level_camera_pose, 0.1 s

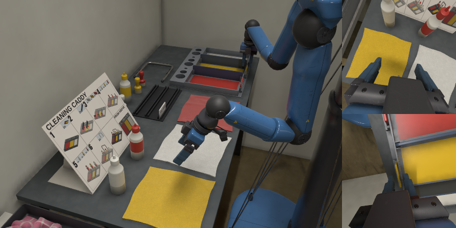R 442 809 1722, 0 100 0, -94 0 33, 28. L 34 729 854, -49 86 9, 19 0 98, 94. Base. Camera 1708, 0 56 83, 100 0 0
R611702681500600500406500533028 L508682464451586509519500598094 B500500500

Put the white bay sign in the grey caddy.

R605698676500600500406500533028 L508682463
